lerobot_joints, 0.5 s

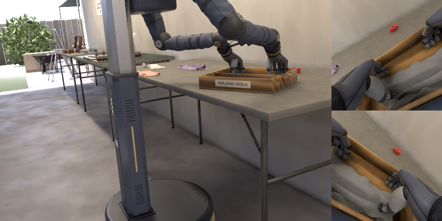R joints 21 32 -39 82 44 -44 -1, 542 -182 825, -3 9 -100, 89 46 1, 57, tips 15 8 124, 21 80 125, 4 80 125, -13 81 122, -28 83 109. L joints 17 0 -57 83 -23 -84 86, 461 -27 826, 5 -7 -100, -89 -45 -1, 51, tips 15 -14 124, 21 -80 126, 4 -80 126, -12 -80 122, -28 -83 109. Torso joints 836. Base. Camera -454 -1341 1086, 36 90 -25, 92 -39 -8
{"right_j1.pos": 21.0, "right_j2.pos": 32.3, "right_j3.pos": -39.1, "right_j4.pos": 82.4, "right_j5.pos": 44.1, "right_j6.pos": -44.2, "right_j7.pos": -1.1, "right_grip.pos": 59, "right_thumb_x.pos": 15.2, "right_thumb_y.pos": 8.1, "right_thumb_z.pos": 124.1, "right_index_x.pos": 21.2, "right_index_y.pos": 80.4, "right_index_z.pos": 125.3, "right_middle_x.pos": 3.9, "right_middle_y.pos": 79.9, "right_middle_z.pos": 125.1, "right_ring_x.pos": -12.6, "right_ring_y.pos": 81.0, "right_ring_z.pos": 121.5, "right_little_x.pos": -27.8, "right_little_y.pos": 82.7, "right_little_z.pos": 109.5, "left_j1.pos": 16.7, "left_j2.pos": -0.1, "left_j3.pos": -56.7, "left_j4.pos": 83.2, "left_j5.pos": -23.3, "left_j6.pos": -84.1, "left_j7.pos": 86.0, "left_grip.pos": 53, "left_thumb_x.pos": 14.8, "left_thumb_y.pos": -13.8, "left_thumb_z.pos": 124.5, "left_index_x.pos": 21.1, "left_index_y.pos": -79.9, "left_index_z.pos": 125.7, "left_middle_x.pos": 4.2, "left_middle_y.pos": -80.2, "left_middle_z.pos": 125.6, "left_ring_x.pos": -12.5, "left_ring_y.pos": -80.5, "left_ring_z.pos": 121.7, "left_little_x.pos": -28.0, "left_little_y.pos": -82.5, "left_little_z.pos": 109.4, "t1.pos": 836.0, "forward.pos": 0.0, "left.pos": 0.0, "turn_left.pos": 0.0}

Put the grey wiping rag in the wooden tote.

{"right_j1.pos": 20.2, "right_j2.pos": 32.7, "right_j3.pos": -38.5, "right_j4.pos": 84.3, "right_j5.pos": 42.9, "right_j6.pos": -44.4, "right_j7.pos": 0.4, "right_grip.pos": 52, "right_thumb_x.pos": 14.4, "right_thumb_y.pos": 16.0, "right_thumb_z.pos": 124.1, "right_index_x.pos": 21.2, "right_index_y.pos": 80.7, "right_index_z.pos": 125.3, "right_middle_x.pos": 3.9, "right_middle_y.pos": 80.0, "right_middle_z.pos": 125.0, "right_ring_x.pos": -12.6, "right_ring_y.pos": 80.3, "right_ring_z.pos": 121.6, "right_little_x.pos": -27.7, "right_little_y.pos": 82.4, "right_little_z.pos": 108.7, "left_j1.pos": 16.6, "left_j2.pos": -0.2, "left_j3.pos": -56.9, "left_j4.pos": 84.4, "left_j5.pos": -24.2, "left_j6.pos": -85.4, "left_j7.pos": 86.1, "left_grip.pos": 54, "left_thumb_x.pos": 14.9, "left_thumb_y.pos": -13.5, "left_thumb_z.pos": 124.4, "left_index_x.pos": 21.1, "left_index_y.pos": -80.1, "left_index_z.pos": 125.7, "left_middle_x.pos": 4.2, "left_middle_y.pos": -80.3, "left_middle_z.pos": 125.6, "left_ring_x.pos": -12.4, "left_ring_y.pos": -80.7, "left_ring_z.pos": 121.8, "left_little_x.pos": -28.0, "left_little_y.pos": -82.7, "left_little_z.pos": 109.4, "t1.pos": 835.9, "forward.pos": 0.0, "left.pos": 0.0, "turn_left.pos": 0.0}
